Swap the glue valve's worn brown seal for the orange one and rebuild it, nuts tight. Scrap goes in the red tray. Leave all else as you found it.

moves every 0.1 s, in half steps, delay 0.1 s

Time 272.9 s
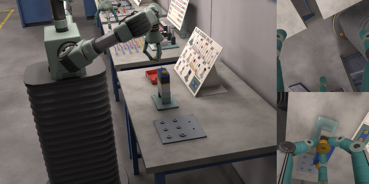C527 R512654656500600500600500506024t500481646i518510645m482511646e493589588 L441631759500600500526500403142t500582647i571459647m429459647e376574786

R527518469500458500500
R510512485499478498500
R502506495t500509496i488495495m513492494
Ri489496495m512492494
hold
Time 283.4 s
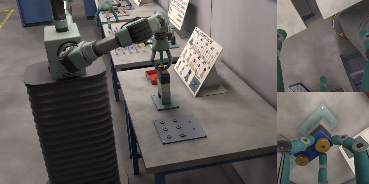C527 R518662650500600500589500546037t500473647i523514647m477514646e494594584 L441631759500600500526500403142t500582647i571459647m429459647e376574786

Rt500505500i496497500m504498500
R498498496500502500500
R498498496500508500500t500505500i495497500
R499498498500514500500t500503500m504498500
R499498498500530500500t500504498i494497497m505497498
R499498498500548500500t500509496i488493494m510494495
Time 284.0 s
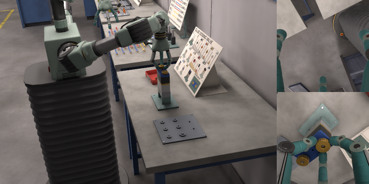C527 R518662650500600500591500542028t500478647i519511647m481511646e494594584 L441631759500600500526500403142t500582647i571459647m429459647e376574786

R499498498500578500500t500508496i489494494
R499498498502604499500t500510496i487493494m509495496
R499496498502622499500t500512495i485492492m511493494
R499496498502628499500t500514494i483491491m513492493
R499496498500628500500t500516492i481490489m516491491
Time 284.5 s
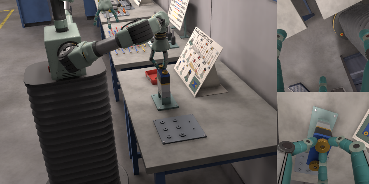C527 R518663650500600500599500484024t500479646i518510646m483509645e494596584 L441631759500600500526500403142t500582647i571459647m429459647e376574786

R499496498500630500500t500517492i480488488m518490490
R499496498499630498500t500518491i479488487m519490489
R499496498499630498500
R499496498500628500500
R501496497500628500500
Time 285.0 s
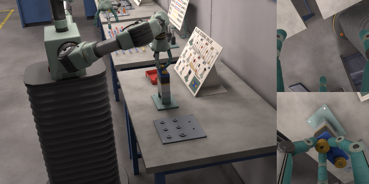C527 R518663650500600500543500410023t500480646i516510646m483509645e495598583 L441631759500600500526500403142t500582647i571459647m429459647e376574786

R501496497500630500500
R501496497499630498500i481487487m520490488e504508503
R501496497499630498500
R501496497499630498500
R501496497500630500500
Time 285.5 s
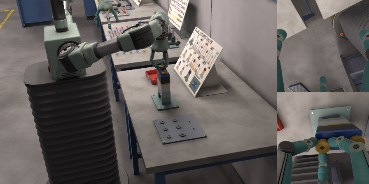C527 R518663650500600500449499414023t500480646i516510645m483510645e496600583 L441631759500600500526500403142t500582647i571459647m429459647e376574786

R501496497502630499500
R501496497502630499500
R500496496499630498500
R500496496500630500500t500516492i479486487m519488488
R500496496500628500500
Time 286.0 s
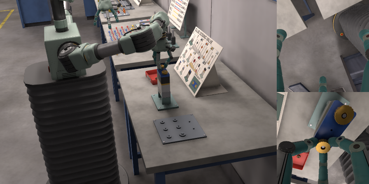C527 R518663650500600500400500494023t500481645i517510646m484511645e497604582 L441631759500600500526500403142t500582647i571459647m429459647e376574786

R500496496500630500500
R500496496500630500500
R500496496500630500500
R500496496500628500500e504512503
R500496496500628500500
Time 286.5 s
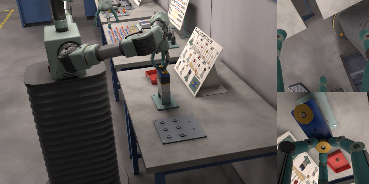C527 R518663650500600500439500579023t500481645i517510646m484510645e498608582 L441631759500600500526500403142t500582647i571459647m429459647e376574786

R500496496500630500500
R498496496500630500500
R498496496500624500500
R498496496500586500500
R499496498500544500500
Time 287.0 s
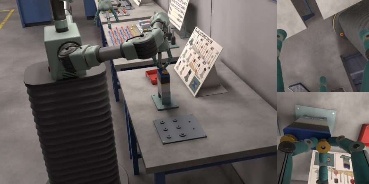C527 R518663650500600500530500595023t500481645i518510646m484510645e499611582 L441631759500600500526500403142t500582647i571459647m429459647e376574786

hold
hold
hold
R498496496500494500500t500509496i488493494m509494495
R498496496500482500500t500499500i499500500m501500500
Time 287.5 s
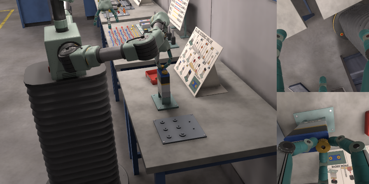C527 R518663650500600500548500588023t500480646i518510646m484510644e499612582 L441631759500600500526500403142t500582647i571459647m429459647e376574786

R498496496500446500500t500499500i501501500m499501500
R498496496500406500500t500497500i502501500m498501500
R498498496500378500500t500497500i503500500m497502500
R499498498500368500500
R497498499500368500500
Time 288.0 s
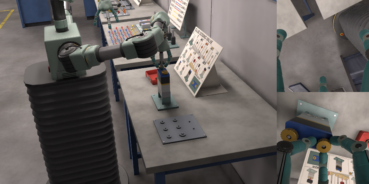C527 R518663650500600500494500600031t500476646i521512647m481512645e498610582 L441631759500600500526500403142t500582647i571459647m429459647e376574786

R499496498502366499500t500499500i501501499
R496498497500366500500t500499500m499500500
R498498496500366500500t500498500i501501500m498501501
R497498499500366500500m497501501
R499498498500368500500t500498501i501501501
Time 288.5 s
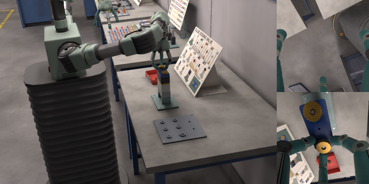C527 R518663650500600500412500548034t500474646i523512646m479513646e497605583 L441631759500600500526500403142t500582647i571459647m429459647e376574786

R499498498502368499500
R498498496500366500500
R496498497500366500500
R496496497500366500500
R497498499500366500500
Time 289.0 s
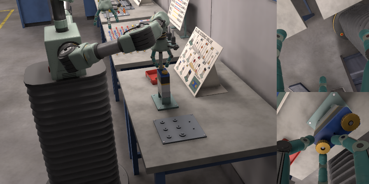C527 R518663650500600499412500452037t500473647i523513647m477513646e496602583 L441631759500600500526500403142t500582647i571459647m429459647e376574786

R499498498500366500500
R499498498500366500500
R499498498501368502500
R499496498501368502500
R498496496500366500500
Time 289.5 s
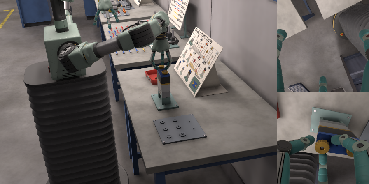C527 R518663650500600500494500400037t500473647i523513647m477513646e495599583 L441631759500600500526500403142t500582647i571459647m429459647e376574786

R498496496502366499500
R496498497502366499500
R496498497500366500500
R499498498500366500500
R499498498500366500500
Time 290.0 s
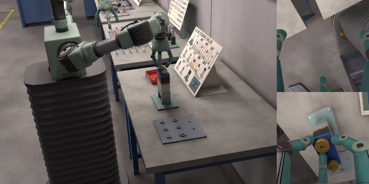C527 R518663650500600500581500442037t500473647i523513647m477513646e494597583 L441631759500600500526500403142t500582647i571459647m429459647e376574786

R499498498500368500500
R497498499500368500500
R497498499500374500500
R498498496500410500500
R498498496
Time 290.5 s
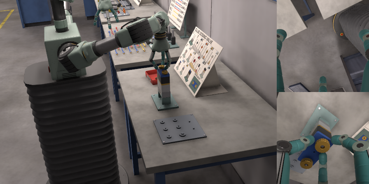C527 R518663650500600500594500535037t500473647i523513647m477513646e494595584 L441631759500600500526500403142t500582647i571459647m429459647e376574786

hold
R499498498500498500500
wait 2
Rt500505500i496498500m502498501
R496498497500502500500t500506500i495498500m503498501
R496496497500508500500t500506500i495497500m504498500
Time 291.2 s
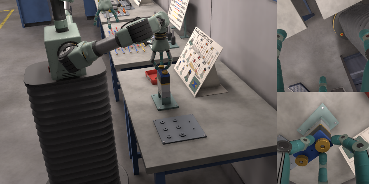C527 R518663650500600500589500546036t500474647i523513647m477513646e494595584 L441631759500600500526500403142t500582647i571459647m429459647e376574786

R498496496500516500500t500501499i499499499m501499499
R499496498500530500500t500505498i494496497m507496497
R499498498500548500500t500510495i487493493m512493494
R499498498500576500500t500509496i489494495m509495496
R499498498502604499500t500509496i489495495m508495496
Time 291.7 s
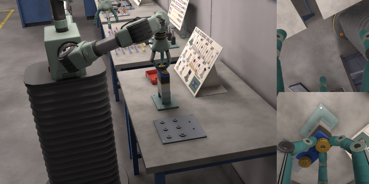C527 R518663650500600500595500531025t500478646i519510646m483510645e494595584 L441631759500600500526500403142t500582647i571459647m429459647e376574786

R499496498502622499500t500511496i487493494m510494495
R499498498502628499500t500513494i484492492m512492493
R499498498500628500500t500515494i482491491m515491492
R499498498500630500500t500516492i480490489m517490490
R500496500500630500500t500518491i479489488m519489489
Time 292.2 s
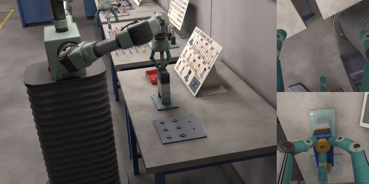C527 R518663650500600500586500448024t500479646i518510646m483509645e495597583 L441631759500600500526500403142t500582647i571459647m429459647e376574786

R501496497500630500500m519489488
R501496497499630498500e502502504
R501496497499630498500
R502496499499630498500
R501496497500628500500
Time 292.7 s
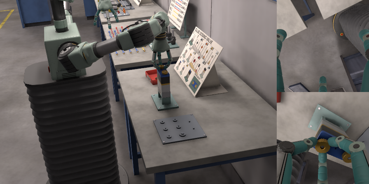C527 R518663650500600500505500400023t500480646i517510645m483509645e495598583 L441631759500600500526500403142t500582647i571459647m429459647e376574786

R501496497500628500500
R501496497500630500500
R501496497499630498500
R501496497499630498500m520487488
R501496497499630498500
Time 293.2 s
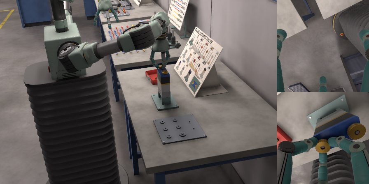C527 R518663650499600500420499440023t500480645i517510645m483510645e496601583 L441631759500600500526500403142t500582647i571459647m429459647e376574786

R500496496502630499500
R500496496502630499500
R500496496500630500500
R501496497500630500500
R501496497500630500500
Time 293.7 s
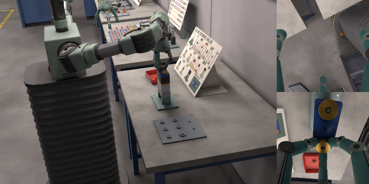C527 R518663650500600500405500532023t500481645i517510645m483510645e497604582 L441631759500600500526500403142t500582647i571459647m429459647e376574786

R500496496499628498500
R500498496500628500500
R500496496500630500500
R500496496500630500500
R500496496500630500500
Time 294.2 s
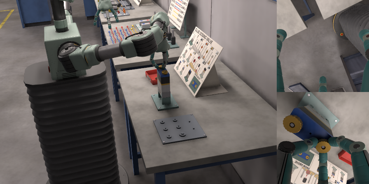C527 R518663650500600500473500596023t500481645i518510646m484510645e498608582 L441631759500600500526500403142t500582647i571459647m429459647e376574786

R499496498500622500500t500516492i478489487m519486487
R498496496500586500500
R499496498500544500500
hold
hold
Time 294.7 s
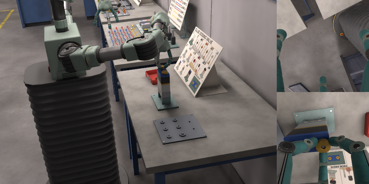C527 R518663650500600500547500588023t500480645i518510646m484510645e499612582 L441631759500600500526500403142t500582647i571459647m429459647e376574786

hold
R498496496500494500500t500508497i488495495m510492495
R498496496500482500500t500499500i499500500m501500500
R498496496500446500500t500499500i501501500m499501500
R498498496500408500500t500498500i502501500m498501500
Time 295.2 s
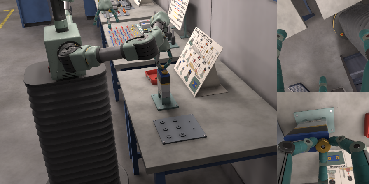C527 R518663650500600500542500591026t500479646i519511646m483510645e499612582 L441631759500600500526500403142t500582647i571459647m429459647e376574786

R498498496500378500500t500498499i502501499m498502499
R498498496500368500500
R497498499502366499500m499501500
R499498498502366499500t500499500
R497498499500366500500i501500500
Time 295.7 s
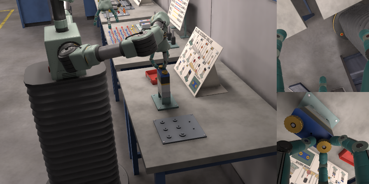C527 R518663650500600500455500589031t500476645i521512646m481512645e498608582 L441631759500600500526500403142t500582647i571459647m429459647e376574786

R498498496500366500500t500498501i502500501m498500501
R497496499500366500500i502501501m498501501
R498498496500368500500t500498501m497501501
R499496498500368500500
R498498496500368500500
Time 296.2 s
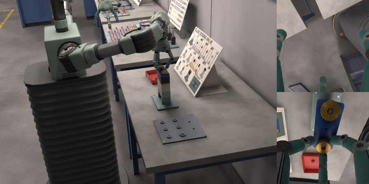C527 R518663650500600500400500510036t500474646i523513646m478513646e497604583 L441631759500600500526500403142t500582647i571459647m429459647e376574786

R497498499502366499500t500499500
R497498499502366499500
R497498499500366500500
R498498496500366500500
R498496496500366500500
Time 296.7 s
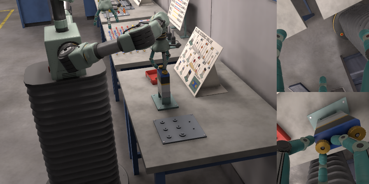C527 R518663650500600500438500421037t500473646i523513646m477513646e496601583 L441631759500600500526500403142t500582647i571459647m429459647e376574786

R498498496500366500500
R499498498500366500500
R497498499500366500500
R499496498500368500500
R499496498500368500500
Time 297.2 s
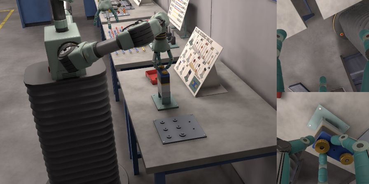C527 R518663650500600500534500406037t500473646i523513646m477513646e495598583 L441631759500600500526500403142t500582647i571459647m429459647e376574786

R498498496500368500500
R497498499501366502500
R496498497501366502500
R499498498500366500500
R498498496500366500500
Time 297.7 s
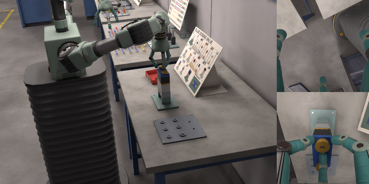C527 R518663650500600500598500478037t500473646i523513646m477513646e494596584 L441631759500600500526500403142t500582647i571459647m429459647e376574786

R499498498500374500500
R499498498500412500500
R499498498500454500500
hold
hold
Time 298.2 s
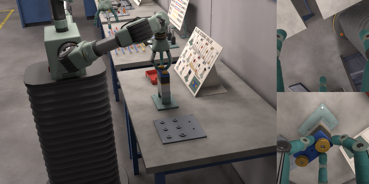C527 R518663650500600500589500546037t500473646i523513646m477513646e494595584 L441631759500600500526500403142t500582647i571459647m429459647e376574786

hold
Rt500503500i497498500m502498500
R498498496500502500500t500504500i496498500m503498500
R498498496502508499500t500504500i496498500
R498498496502516499500t500504500i496498500m503498500
R497498499500530500500t500503499i496498498m503498499
R497498499500548500500t500508497i489494495m510494496
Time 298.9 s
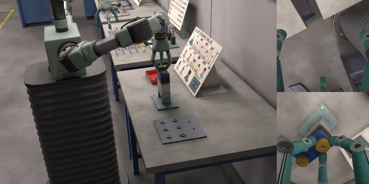C527 R518663650500600500591500542029t500477646i520511647m480511646e494595584 L441631759500600500526500403142t500582647i571459647m429459647e376574786

R499498498500578500500
R499496498500604500500t500508497i488494495m509495496
R499496498500622500500t500510496i487493494m511494495
R499496498500628500500t500512495i484492492m513493493
R499496498502628499500t500513494i484491491m514493492
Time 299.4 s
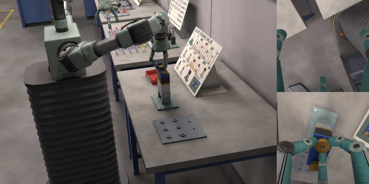C527 R518663650500600500599500484024t500479646i518510646m483509645e494596584 L441631759500600500526500403142t500582647i571459647m429459647e376574786

R499496498502628499500t500515493i482490490m517491491e503504501
R499496498499630498500t500516492i480489488m519490489
R499496498499630498500t500517491i479488487m520490488
R499496498500630500500
R501496497502628499500
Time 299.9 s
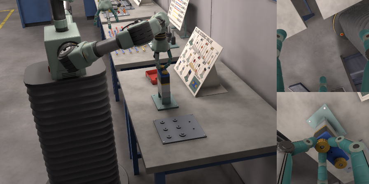C527 R518663650500600500543500410023t500479646i517510645m483509645e495597584 L441631759500600500526500403142t500582647i571459647m429459647e376574786

R501496497500630500500
R501496497499630498500
R501496497499630498500
R501496497499630498500
R501496497500630500500
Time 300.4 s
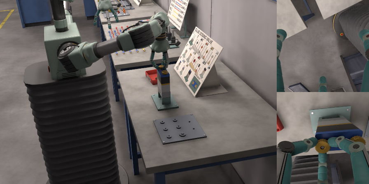C527 R518663650500600500449500414023t500480645i516510645m483509645e496600583 L441631759500600500526500403142t500582647i571459647m429459647e376574786

R501496497500630500500
R501496497502630499500
R501496497499630498500
R501496497499630498500
R501496497500630500500
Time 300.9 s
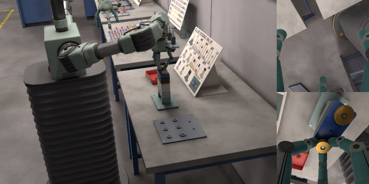C527 R518663650500600500400500494023t500480645i517510646m483510645e497603583 L441631759500600500526500403142t500582647i571459647m429459647e376574786

R501496497502628499500
R500496496500628500500
R500496496499630498500t500515493i479486487m520488487
R500496496500630500500
R500496496499630498500
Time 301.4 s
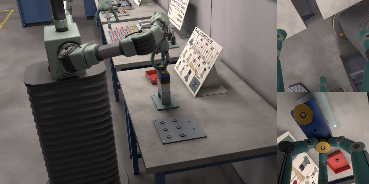C527 R518663650499600500438500579023t500481645i517510646m484510645e498607582 L441631759500600500526500403142t500582647i571459647m429459647e376574786

R500496496500630500500
R500496496500630500500
R500496496500622500500
R500496496500586500500i478488487m518488489
hold
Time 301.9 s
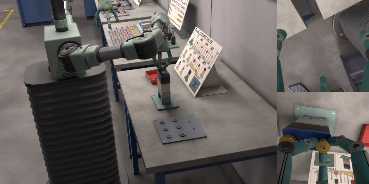C527 R518663650500600500530500595023t500480645i518509646m484510644e499611582 L441631759500600500526500403142t500582647i571459647m429459647e376574786

R498496496500514500500
hold
hold
R498496496499492498500t500512495i483491491m514491492
R498496496499480498500t500504499i494497498m505497498
